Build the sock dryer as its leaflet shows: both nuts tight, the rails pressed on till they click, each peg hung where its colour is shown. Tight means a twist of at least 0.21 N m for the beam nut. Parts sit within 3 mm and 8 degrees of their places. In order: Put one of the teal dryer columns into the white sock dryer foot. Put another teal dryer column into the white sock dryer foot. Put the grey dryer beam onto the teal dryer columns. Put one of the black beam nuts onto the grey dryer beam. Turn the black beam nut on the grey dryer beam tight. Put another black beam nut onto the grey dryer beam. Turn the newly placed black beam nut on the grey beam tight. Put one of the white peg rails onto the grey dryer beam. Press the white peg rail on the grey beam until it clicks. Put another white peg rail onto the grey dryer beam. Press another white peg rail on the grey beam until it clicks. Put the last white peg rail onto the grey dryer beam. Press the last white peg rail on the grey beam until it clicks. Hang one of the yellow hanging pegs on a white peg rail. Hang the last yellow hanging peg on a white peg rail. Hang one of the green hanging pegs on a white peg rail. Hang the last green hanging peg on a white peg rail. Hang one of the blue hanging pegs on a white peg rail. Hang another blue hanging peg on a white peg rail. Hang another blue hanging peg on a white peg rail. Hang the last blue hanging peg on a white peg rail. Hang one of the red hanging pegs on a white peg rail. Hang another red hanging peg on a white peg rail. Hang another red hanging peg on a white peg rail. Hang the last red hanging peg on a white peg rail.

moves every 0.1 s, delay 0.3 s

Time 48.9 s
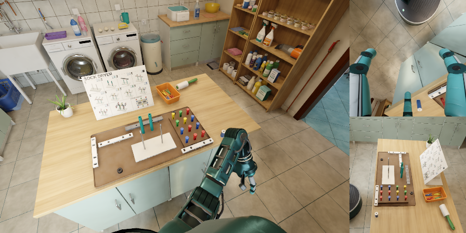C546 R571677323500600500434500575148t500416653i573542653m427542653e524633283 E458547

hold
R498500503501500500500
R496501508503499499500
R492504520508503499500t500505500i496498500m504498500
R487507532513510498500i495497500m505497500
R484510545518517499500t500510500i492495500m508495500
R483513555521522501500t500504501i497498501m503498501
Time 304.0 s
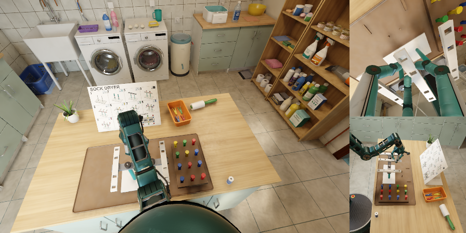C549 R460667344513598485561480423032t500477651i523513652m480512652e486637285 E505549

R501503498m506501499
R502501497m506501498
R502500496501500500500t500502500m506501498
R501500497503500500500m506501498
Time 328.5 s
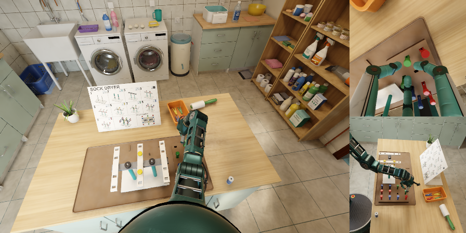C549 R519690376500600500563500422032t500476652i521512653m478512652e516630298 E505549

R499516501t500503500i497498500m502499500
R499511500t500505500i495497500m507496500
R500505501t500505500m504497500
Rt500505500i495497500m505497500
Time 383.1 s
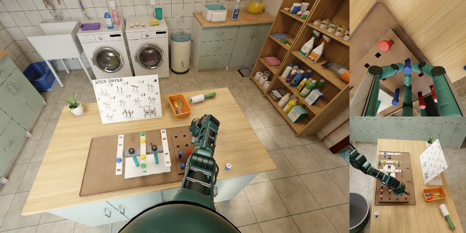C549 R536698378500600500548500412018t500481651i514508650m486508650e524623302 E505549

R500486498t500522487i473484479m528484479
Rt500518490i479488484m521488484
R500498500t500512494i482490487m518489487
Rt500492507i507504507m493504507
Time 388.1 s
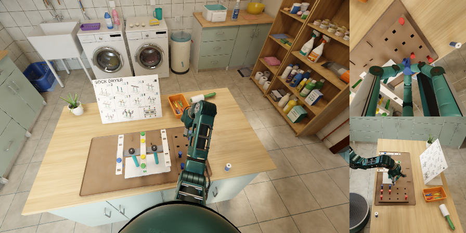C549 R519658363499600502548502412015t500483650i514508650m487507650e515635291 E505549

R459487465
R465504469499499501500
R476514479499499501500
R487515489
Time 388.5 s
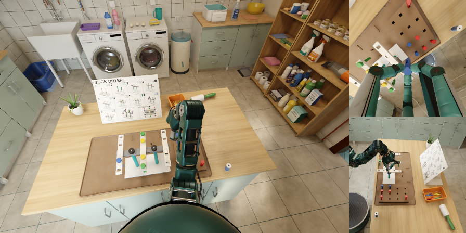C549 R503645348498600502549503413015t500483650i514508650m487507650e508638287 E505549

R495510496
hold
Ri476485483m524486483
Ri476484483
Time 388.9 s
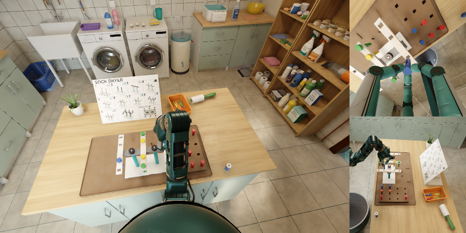C549 R495650341497600501550502414015t500483650i514508650m487507650e505641281 E505549

Ri476484483
R500501501500499500500i476484483
R501503501500498500500i476484483
R502505501i476484483m523485483
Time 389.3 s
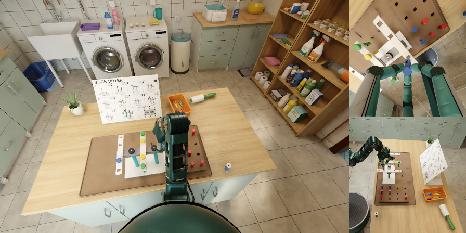C549 R494651340497600501550502414015t500483650i514508650m487507650e504642280 E505549

R502507500i476484482m523485483
R500508500i476484482m523485483
R499508500i476484482m523485483
R499505500i476484482m523485483
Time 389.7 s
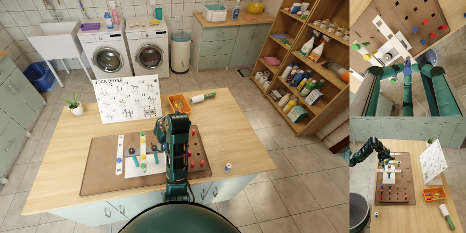C549 R495652340497600500552502414015t500483650i514508650m487507650e505642279 E505549

Ri476484482m523485483
Ri476484482m523485483
Ri476484482m523485483
R500501500i476484482m523485483
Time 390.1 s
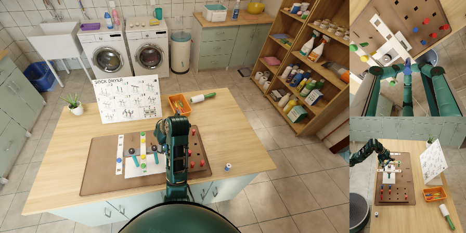C549 R494655341497600501552502414015t500483650i514508650m487507650e505643277 E505549

R500506500i476484482m523485483
R500512500i476484482m523485483
R500521501i476484482m523485483
R499528501i476483482m523485483
R499526500501500500500i476483482m523485483
R500518500t500516492i481487488m518488488
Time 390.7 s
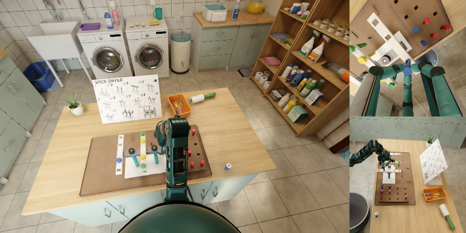C549 R494658341497600501552502414015t500483650i514508650m487507650e505644276 E505549

R500509501t500505498i493495497m507496497
R500503501t500499500i501500500m499500500
R501494501t500499500
R503486503500499500500t500501499i499499499m501499499
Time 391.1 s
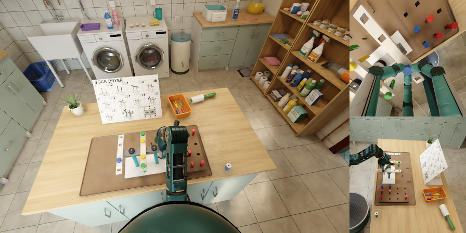C549 R494668341497600501552503415016t500483651i514508650m487507650e504646270 E505549

R510479508500494499500t500501499i499500499m501500499
R519479514500488499500t500499500i501501500m499501500
R530494523500483499500t500498500i502501500m500500499
R536514529500480499500
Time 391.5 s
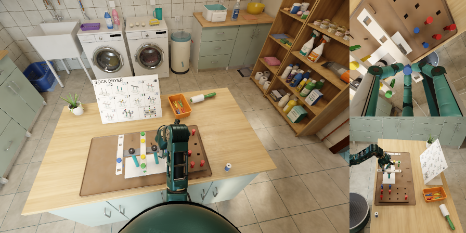C549 R496663342497600501555502416020t500481651i515509650m484509651e505645273 E505549

R530537528500480499500t500497501i503502501m497502501
R520552524500480499500i504502502m495503502
R509557516500482499500t500497502
R503553510501484499500m497502501
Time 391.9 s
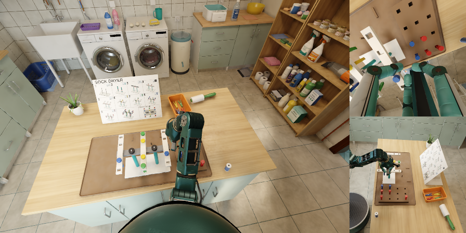C549 R508667352498600500575501434023t500479651i517510650m484509650e511640282 E505549

R500540505501488499500t500498501i502501501
R500526502501492499500t500499500i501501500
R500512500
R500504499501499500500
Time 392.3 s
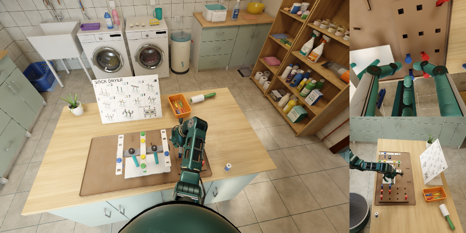C549 R511689357500600500588500452031t500476653i520512652m479512652e513638285 E505549

hold
hold
R500507499
R500514499
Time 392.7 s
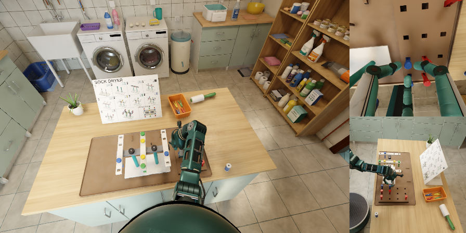C549 R511692357500600501590500456032t500475653i521512652m479512652e513639285 E505549

R501518499
R501516499t500503500i498499500m502499500
R500510499t500505500i493496500m506496500
R499505500t500505500i492495500m508495500
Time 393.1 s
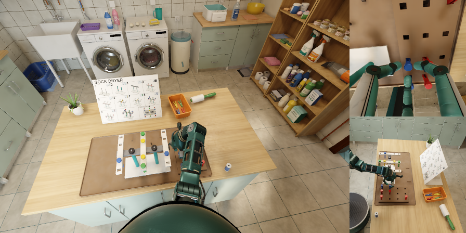C549 R511697357500600501590500456032t500475653i521512652m479512652e513639285 E505549

Rt500505500i496498500m504498500
R500499500t500505500i497498500m504498500
R500493500t500505498i494497497m506497497
R501485501t500512493i483490490m517490490
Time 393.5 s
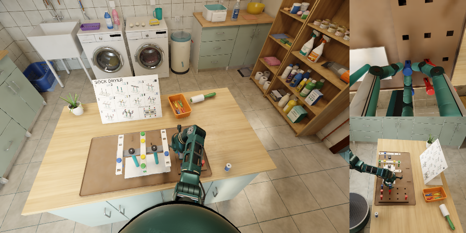C549 R511699357500600501590500455020t500480653i515509653m485509652e513639284 E505549

R500472501t500519489i475486483m524486483
R499460500t500516491i478487486m521488486
R496449499500501500500t500517491i477487485m521488486
R494442499499502500500t500518490i476486484m522488485
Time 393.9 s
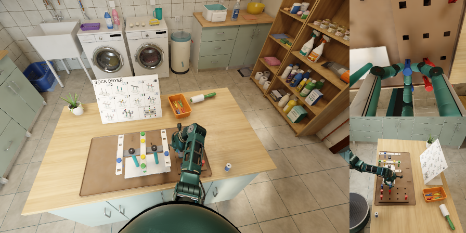C549 R511693357500600501590500455016t500483652i514508652m487508651e513639284 E505549

R491439502m523487485
R487439506
R479442508
R471447509
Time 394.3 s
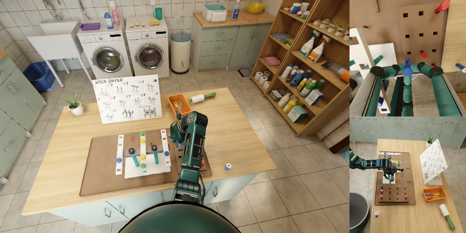C549 R510673357500600501589500454016t500483651i514508652m487508651e513638287 E505549

R464467508500499500500i475486483
R462488507500498500500
R472505504
R485511502500499501500
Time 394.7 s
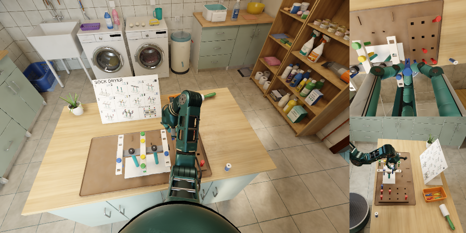C549 R498649361500600501589500454015t500483651i514508652m487508651e509630298 E505549

R495509501500499501500
hold
hold
R500500500
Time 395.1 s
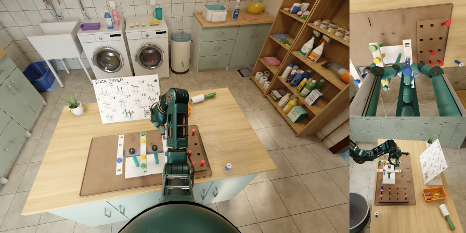C549 R490652362500600500590500456015t500483651i514508652m487508651e505630298 E505549

R500501500
R502502500501503500500
R504502501501506501500
R504503501
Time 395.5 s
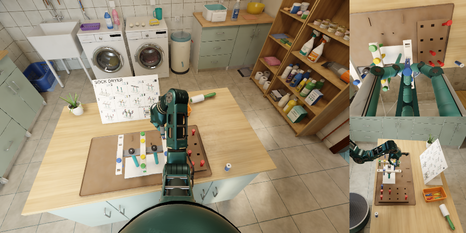C549 R490652362500600501590501456015t500483651i514508652m487508651e505630298 E505549

R502505501
R500507500m523488485
R500508500m523488485
R500506500m523488485
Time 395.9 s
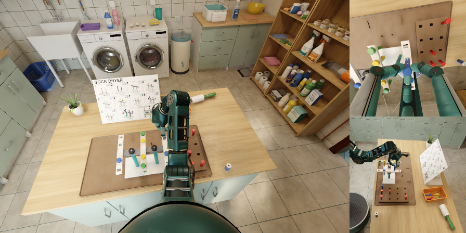C549 R491654363499600502587502452015t500483651i514508652m487508651e505631297 E505549

R500502500500501500500m523488485
Rm523488485
Rm523488485
R500501500m523488485
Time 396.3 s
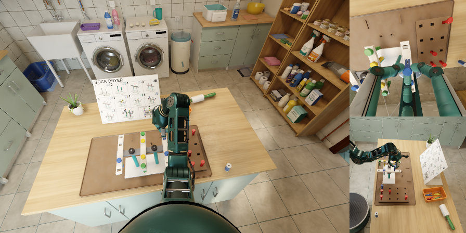C549 R491656362499600501587502451015t500483651i514508652m487508651e506632296 E505549

R500506501m523488485
R501512501m523489485
R501520500m523489485
R501526499m523489485
R501523499t500519490i475486482m523489485
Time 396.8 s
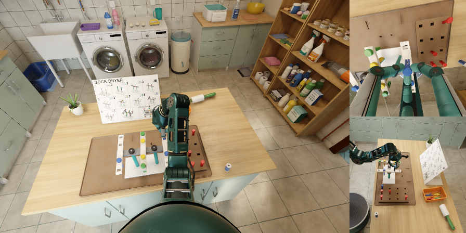C549 R491657363499600501587502451015t500483651i514508652m487508651e506632296 E505549

R501516500t500514493i480489488m518491490
R501509501t500505498i493496497m507497497
R501504501t500499500i501500500m499500500
R501494501t500499500i501501500
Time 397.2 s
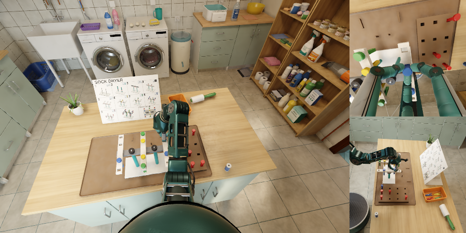C549 R491666362499600501587502451015t500483651i514508652m487508651e506634293 E505549

R503485501t500501500i499500500m501500500
R513475495500502500500t500501499i499500499m500500499
R526470486500503500500t500497499i502501499m497501499
R542480477499504500500t500496499i506503500m494504500
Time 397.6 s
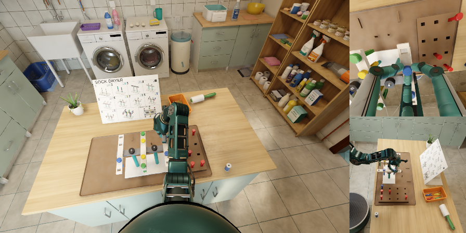C549 R491667363499600501587502451020t500481652i516509652m485508652e506635292 E505549

R552497470
R552516466499501499500
R544529466499499499500t500499501m498501501
R521541470499497499500
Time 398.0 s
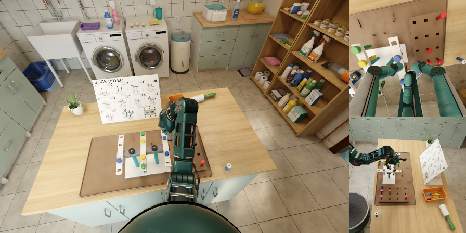C549 R502658357499600502585502448024t500478651i517510652m483510651e511635291 E505549

R500549476499495499500
R489554484499494499500i501500500
R488554490500494500500
R493542496
